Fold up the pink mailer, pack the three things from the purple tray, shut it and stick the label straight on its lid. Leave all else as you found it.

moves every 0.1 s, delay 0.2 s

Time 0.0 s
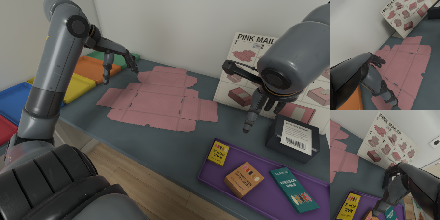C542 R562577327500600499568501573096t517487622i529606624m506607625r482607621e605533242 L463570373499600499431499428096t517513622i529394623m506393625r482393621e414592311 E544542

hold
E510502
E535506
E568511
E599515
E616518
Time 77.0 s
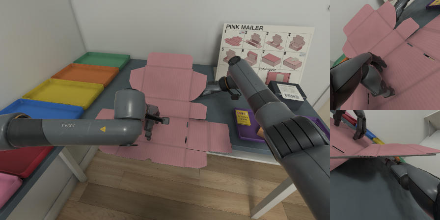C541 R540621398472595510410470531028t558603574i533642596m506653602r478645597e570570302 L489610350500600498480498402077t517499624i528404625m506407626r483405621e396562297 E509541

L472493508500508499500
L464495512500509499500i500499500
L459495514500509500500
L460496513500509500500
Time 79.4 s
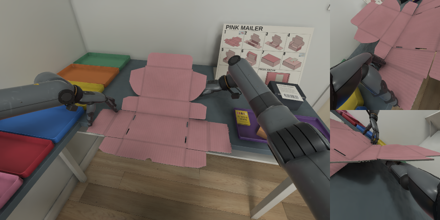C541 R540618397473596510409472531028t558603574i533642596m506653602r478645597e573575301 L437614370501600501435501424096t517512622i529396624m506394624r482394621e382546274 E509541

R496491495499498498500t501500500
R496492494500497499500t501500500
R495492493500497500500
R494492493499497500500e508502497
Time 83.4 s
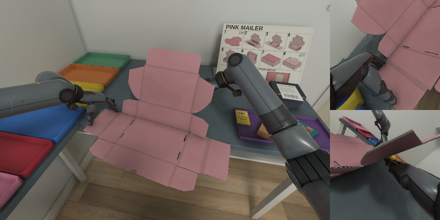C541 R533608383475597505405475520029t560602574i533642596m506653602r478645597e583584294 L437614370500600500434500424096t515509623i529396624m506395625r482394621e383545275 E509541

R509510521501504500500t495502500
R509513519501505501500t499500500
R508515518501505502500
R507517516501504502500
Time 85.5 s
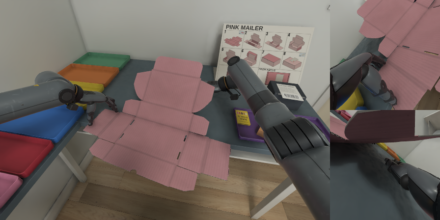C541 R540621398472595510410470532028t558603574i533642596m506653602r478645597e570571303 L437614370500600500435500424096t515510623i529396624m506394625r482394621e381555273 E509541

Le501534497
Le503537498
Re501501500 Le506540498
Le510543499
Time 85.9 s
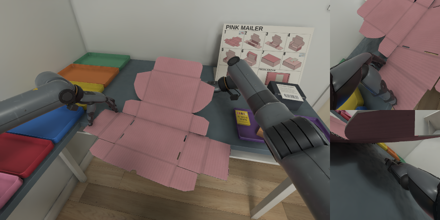C541 R540620398472595510410470532028t558603574i533642596m506653602r478645597e570571303 L437614370500600500435500424096t515510623i529395624m506394625r482394621e382568272 E509541

Le513544499
Le517544500
Le521542502
Le524541502
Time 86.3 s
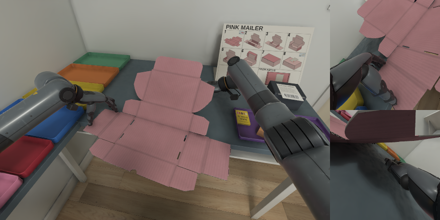C541 R540621398472595510410470532028t558603574i533642596m506653602r478645597e570571303 L437614370500600500435500424096t515510623i529395624m506394625r482394621e387586272 E509541

Le528539504
Le531536505
L500502500500500500500
hold
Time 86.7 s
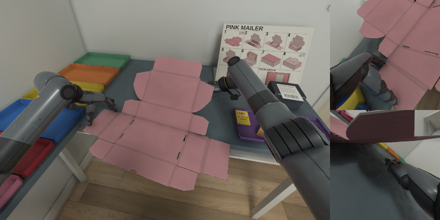C541 R540621398472595510410470532028t558603574i533642596m506653602r478645597e570571303 L437614370499600500435499424096t516511622i529395623m506394625r482394621e393597273 E509541

hold
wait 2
L499500500500500500500
Le496494499
Le493490499
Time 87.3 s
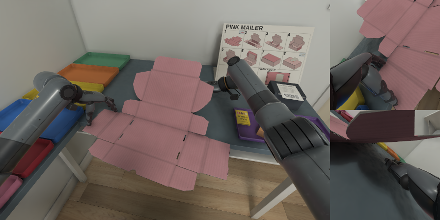C541 R540621398472595510410470532028t558603574i533642596m506653602r478645597e570571303 L436613370499600500435499424096t516511622i529395623m506394625r482394621e393597273 E509541

Le493490499
hold
hold
L500501500
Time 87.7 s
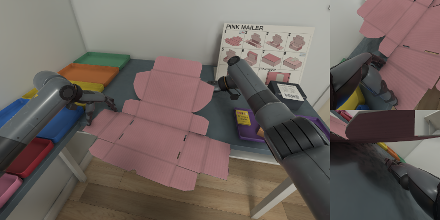C541 R540620398472595510410470532028t558603574i533642596m506653602r478645597e570571303 L436613369499600500435499424096t517511622i529395623m506394625r482394621e391593273 E509541

hold
L500500500i500496499
Lt511494502i501494498m500498500
L500500500t544467499i502486493m500486497r499494498
Lt560436483i503474483m500470490r498483492
Lt547413463i503472479m500462482r497474487
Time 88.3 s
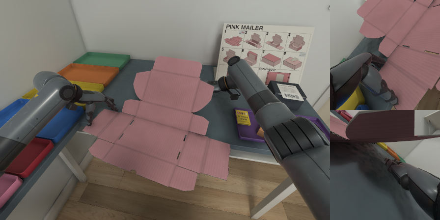C541 R540620398472595510410470532028t558603574i533642596m506653602r478645597e570571302 L436613370499600500435499424096t530505624i530389621m506390624r482393621e391593273 E509541

Lt502412452i503476479m500469481r497472481
Lm500484488r498482487
Lt478472484m500493493r499490491
Lr499494494
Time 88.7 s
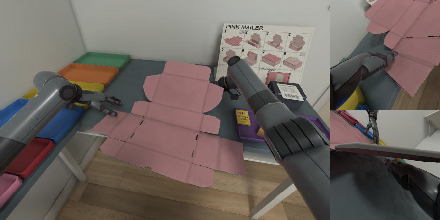C541 R540621398472595510410470532028t558603574i533642596m506653602r478645597e570571302 L436613369499600500435499424033t571405577i533362602m506350605r479362603e391593272 E509541

Lt495497499
Lm500499499
Lt498499500
hold
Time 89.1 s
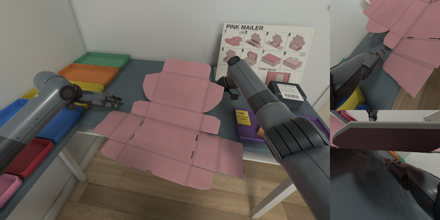C541 R540621398472595510410470532028t558603574i533642596m506653602r478645597e570571302 L436613369499600500435499424026t559397574i533361601m506348602r478356598e391593272 E509541

hold
hold
hold
Le495492499
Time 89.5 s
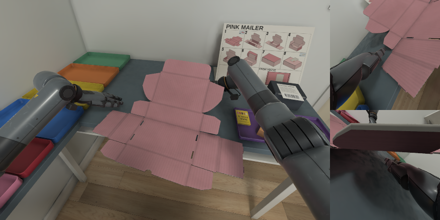C541 R540621398472595510410470532028t558603574i533642596m506653602r478645597e570571302 L436613369499600500435499424026t559397574i533361601m506347602r478356597e391593272 E509541

Le487478498
Le483469498
Le484466498
Le487464498
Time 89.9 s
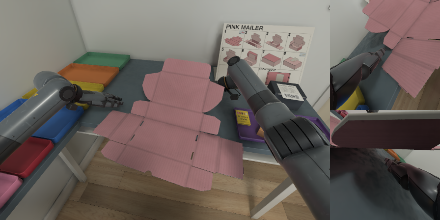C541 R540620398472595510410470532028t558603574i533642596m506653602r478645597e570571302 L437613369498600500435499424026t559397574i533361601m506347602r478356597e386585272 E509541

Le490464499
Le492466500
Le495472500
hold
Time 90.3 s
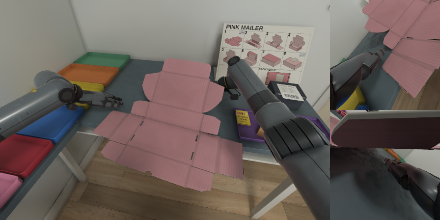C541 R540620398472595510410470532028t558603574i533642596m506653602r478645597e570571302 L437613369498600500435499424026t559397574i533361601m506347602r478356597e382569272 E509541

hold
hold
hold
hold
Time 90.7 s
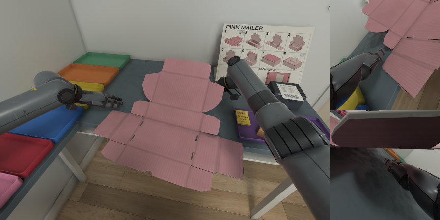C541 R540621398472595510410470532028t558603574i533642596m506653602r478645597e570571302 L437614369499600500435499424026t559397574i533361601m506347602r478356597e381566272 E509541

R503504500500505500500 L504492498500496500500
R506509499500509500500 L508486496499492499500
R507512497500510500500 L511487493499489499500
R506510498500510500500 L511492492500488500500
R502506498500506500500 L511498492500488500500
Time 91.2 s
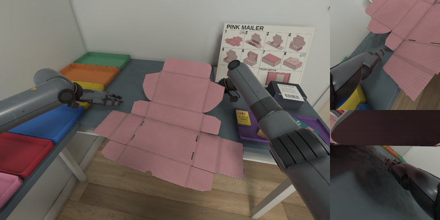C541 R541623398473596512413470540028t558603574i533642596m506653602r478645597e578582297 L439610368500600499441499419026t559397574i533361601m506347602r478356597e381564271 E509541

R500502499 L511500492500487500500
L512499492500487500500
L512499491500488500500
L510499491500490500500
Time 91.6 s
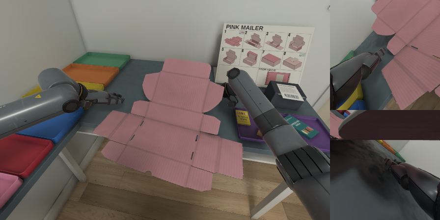C541 R542626397474596514416471546028t558603574i533642596m506653602r478645597e580585295 L444609365500600499458499409026t559397574i533361601m506347602r478356597e380563270 E509541

L508500492500491500500
L505500496
L502500499500499500500
hold
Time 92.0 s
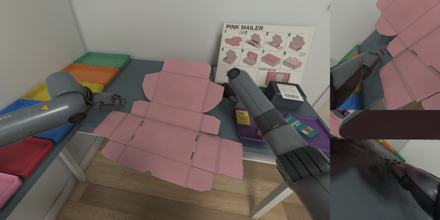C541 R542625397474596514416471546028t558603574i533642596m506653602r478645597e580585295 L448608361500600499473499404026t559397574i533361601m506347602r478356597e381565270 E509541

hold
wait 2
R500499499
R500498498
hold
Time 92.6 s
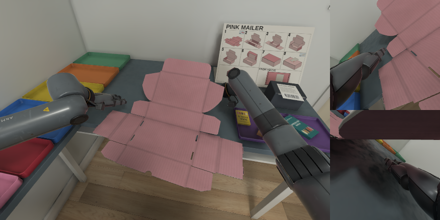C541 R542625397474596514416471546028t558603574i533642596m506653602r478645597e580586295 L448608361500600499473499404026t559397574i533361601m506347602r478356597e381565270 E509541

hold
hold
R500501500
Le500496500
Re499495500 L500501500e500494500
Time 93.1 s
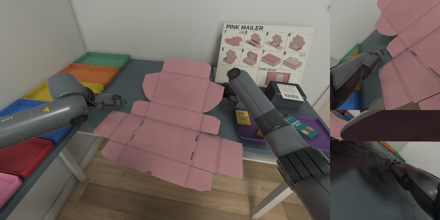C541 R542625397474596514416471546028t558603574i533642596m506653602r478645597e581586294 L448608361500600499473499404026t559397574i533361601m506347602r478356597e381565270 E509541

Re498491500 Le500494500
R500501500e496488500 Le501494499
Re495485500 Le501492499
Re494484501 L500501499e501492499
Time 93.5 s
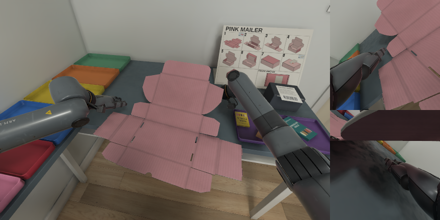C541 R542629397474596514416471546028t558603574i533642596m506653602r478645597e579586295 L448613362500600499473499404026t559397574i533361601m506347602r478356597e381566270 E509541

Re493483501 Le501492499
Re493482502 Le502492499
Re493481502 L500500500e502492499
R500499500e492480503 Le502492499
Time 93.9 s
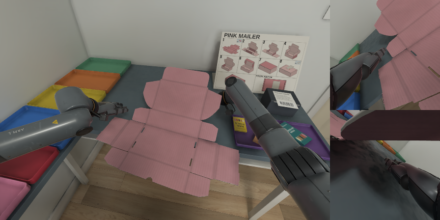C541 R542638397474596514416470546028t558603574i533642596m506653602r478645597e577587295 L448621361500600499473499404026t559397574i533361601m506347602r478356597e381571270 E509541

Re491480504 Le502493499
Re493484503 L500499500e501495499
R501500500e496491502 Le501497499
Re498496501
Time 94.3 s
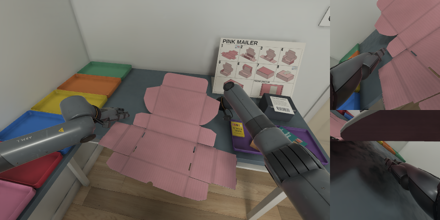C541 R542645397474596514416471546028t558603574i533642596m506653602r478645597e573586297 L448628362500600499473499404026t559397574i533361601m506347602r478356597e382575270 E509541

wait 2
Lt504502501
Lt521520510i500500499m500502502r500501500
Lt527556528i500502501m500508504r500503502
Lt503593540i499508505m500517506r501505503
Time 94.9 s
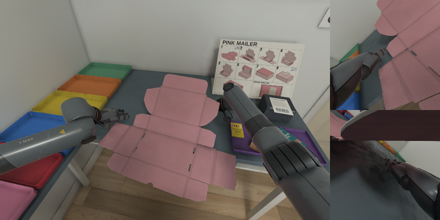C541 R542645397474596514416471546028t558603574i533642596m506653602r478645597e573585297 L448628361500600499473499404028t561398575i533361601m506347602r478356597e382575269 E509541

Lt456612530m500517503r501510505
Lt437590509m500510500r501507503
Lt448553492i500502499
Lt476520491m500502500r500503501
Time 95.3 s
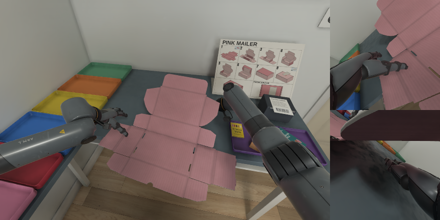C541 R542645397474596514416471546028t558603574i533642596m506653602r478645597e573585297 L448628361500600499473499404096t558501619i532369607m506366608r479365602e382575269 E509541

Lt489509493
hold
L500503499m500501500
L500510498502500499500t499501499
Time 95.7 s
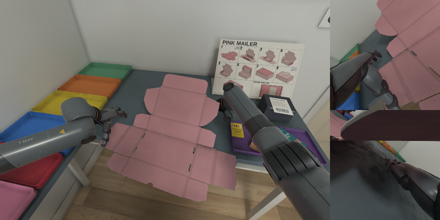C541 R542645397474596514416471546028t558603574i533642596m506653602r478645597e573585297 L448628361500600499473499404096t519535608i532370606m506368607r479369604e382575269 E509541

L499515499503500499500
L499516500503500499500
L500516500
L500516499
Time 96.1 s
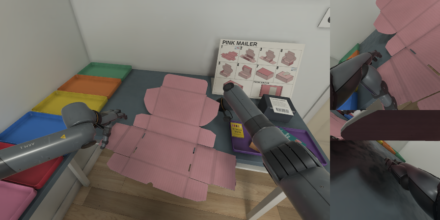C541 R543645397474596514416471546028t558603574i533642596m506653602r478645597e573585297 L448633361501600502473502404096t517537606i532370606m506369607r479369604e382578267 E509541

L500512499
hold
hold
hold
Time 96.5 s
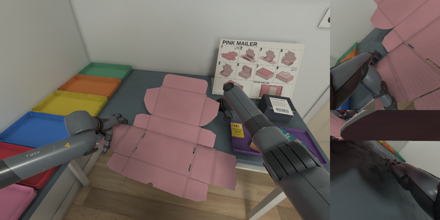C541 R542645397474596514416471546028t558603574i533642596m506653602r478645597e573585297 L448638361501600503473503404096t517537606i532370606m506369607r479369604e383581267 E509541

Lt500495504i499505505m500505505r501505505
L500500500
Lm500505504r501506505
Lt500501499i500501500m500502500r501505503
Lt500497502i500502501m500503501r500505503
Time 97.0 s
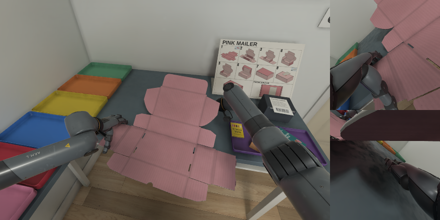C541 R542645397474596514416471546028t558603574i533642596m506653602r478645597e573585297 L448638361501600503473504404096t517534609i531374610m506371610r480373608e383581267 E509541

Lm500502500
Lt500496503m500502501
Lt500496503i500502502r500503503
Li500503502
Lt500496503m500502502
Lt500495503i500504502m500503502r500505503
Lm500503502
Lt500495503
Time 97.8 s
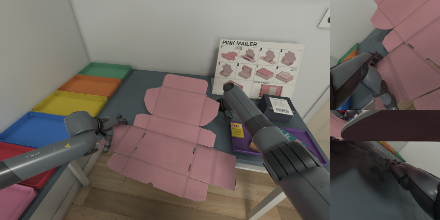C541 R542645397474596514416471546028t558603574i533642596m506653602r478645597e573585297 L448638361501600504473504404096t517532610i531376611m506374612r480376611e383581267 E509541

L498503500499499500500i500503502
L496503501499498500500i500503502
L493503503499497500500
L491503503499497500500t500495503
L491503503499497500500
L491503503499497500500i500502502r500502501
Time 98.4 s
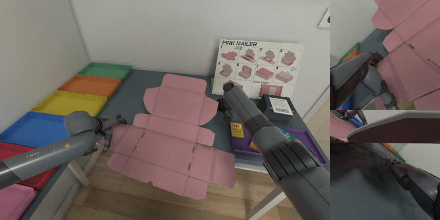C541 R542645397474596514416470546028t558603574i533642596m506653602r478645597e572585297 L446637362501600504475504403096t517532610i531377612m506375612r480377612e383581266 E509541

L492503502499496500500i501503502m500503502
L493504502499496500500r500503502
L494504502499496500500r500504502
L493504501499495501500
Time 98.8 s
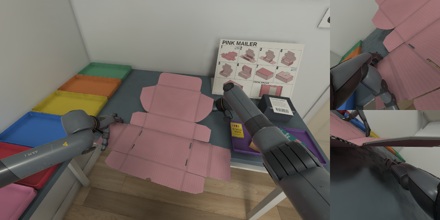C541 R542645397474596514416470546028t558603574i533642596m506653602r478645597e572585297 L443637364501600504479504402096t517530611i531377612m506375613r481379612e382581266 E509541

L494504500499495501500
L495504500499496500500t500498501i500502501
L495504501498496500500
L495504501498496500500
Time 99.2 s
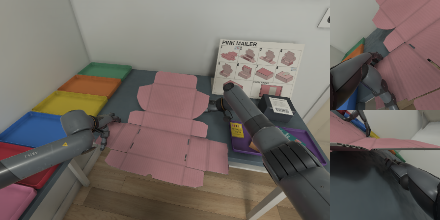C541 R542645397474596514416470546028t558603574i533642596m506653602r478645597e572585297 L441637364501600505485505401096t517530611i531377612m506375613r481381614e382582265 E509541

L496504500499496500500t500499501m500502501
Li500501501
L497504499499497500500
hold
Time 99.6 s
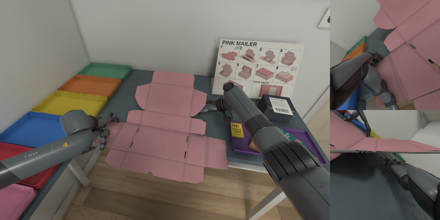C541 R542645397474596514416470546028t558603574i533642596m506653602r478645597e572585297 L440637364501600505489505401096t517530611i531378612m506375613r481381614e383582265 E509541

hold
hold
L499504501i500501500
L499504503
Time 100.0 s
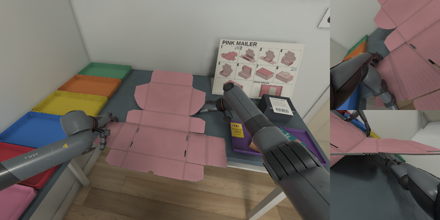C541 R542645397474596514416470546028t558603574i533642596m506653602r478645597e572585297 L440637364501600505491505401096t517530611i531377613m506375613r481382614e383582265 E509541

L500504504t500499500
L500504504
L500504504498499500500t500498501i500501501
L500504503t500497502m500502501
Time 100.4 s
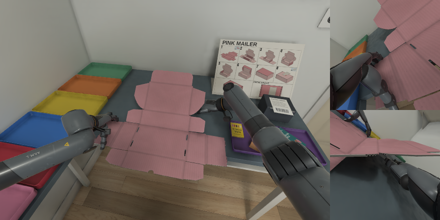C541 R542645397474596514416470546028t558603574i533642596m506653602r478645597e573585298 L440637366501600505491505401096t517531610i531378612m506375613r481382614e383583266 E509541

L500504502t500496503i500502501
Li500502501
hold
Lt501497502
L500503500t501498501i500501501
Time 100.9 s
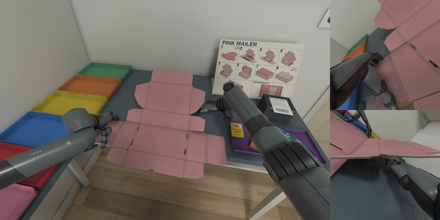C541 R542645397474596514416470546028t558603574i533642596m506653602r478645597e573585298 L440637367501600504492505400096t516530611i531378613m506375613r481382614e384584267 E509541

L500499500t501500500i500499499m500501500r500497498
L501495500t501503498i501496497m500497498r500496497
L501491500t500506496i501494495m500495496r499490492
L501487500t500506496
L501486500i500497497m500497497r499493494
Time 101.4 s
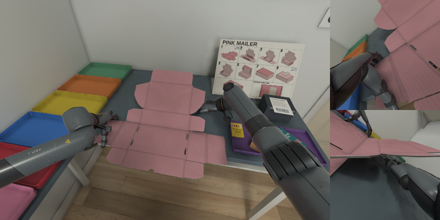C541 R542645397474596514416471546028t558603574i533642596m506653602r478645597e573585297 L441635366501600503492503400096t517532610i531375610m506373611r480378611e384582267 E509541

L501487500
L501488499
L501490499
L501494500
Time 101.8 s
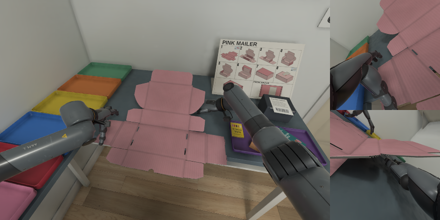C541 R542645397474596514416471546028t558603574i533642596m506653602r478645597e573585297 L441629366501600503492503400096t517536607i532372607m506370608r480371605e383580268 E509541

hold
hold
hold
Lt505497502i500499500
Lt530478510i500496498m500496500r500499500
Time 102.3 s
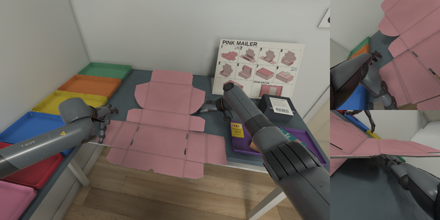C541 R543645397474596514416471546028t558603574i533642596m506653602r478645597e573585297 L441628366501600503492503400096t517536607i532372607m506370608r480371605e383579268 E509541

Lt559443505i501491494m500488499r500495498
Lt561407486i501489492m500484498r499492497
Lt525390463i501492494m500482493r499488494
Lt487411461i501495495m500490495r499492496
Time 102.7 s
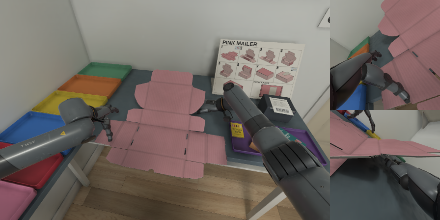C541 R542645397474596514416471546028t558603574i533642596m506653602r478645597e573585297 L441628366501600503492503400096t574487614i533363602m506358607r479366603e383579268 E509541

Li500497497m500495497
Lt479481492m500499499r500498498
Lt489493498
L502499495501501500500
